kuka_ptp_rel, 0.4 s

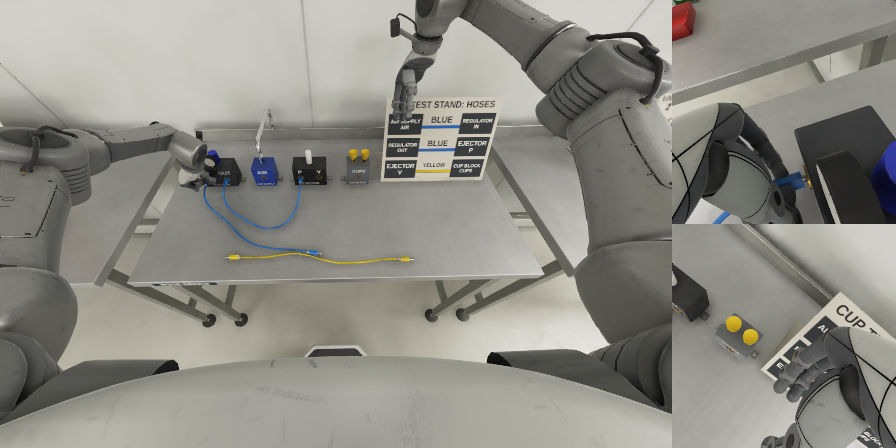R joints 84 44 -62 51 -96 93 -159, 725 -201 1166, -51 -2 -86, 86 4 -51, 43, tips 14 21 134, 25 80 135, 7 80 135, -11 81 131. L joints 70 52 -100 45 -99 55 -57, 755 481 880, 32 -20 -93, 11 -96 24, 0, tips 18 -40 121, 19 -62 121, 7 -49 67, -11 -46 60. Torso joints 821. Base. Camera 128 -1 1508, 57 -1 -82, -2 -100 0

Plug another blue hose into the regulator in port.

R: PTP_REL {A1 0.04, A2 -0.33, A3 -0.06, A4 -0.72, A5 -0.05, A6 -0.07, A7 -0.40}
L: PTP_REL {A1 -0.54, A2 -2.29, A3 0.96, A4 -4.89, A5 1.28, A6 0.07, A7 -3.21}
L: SET_index({index_x -1.0, index_y -0.7, index_z 0.7})
SET_base({forward -0.2, left 0.0, turn_left 0.04})
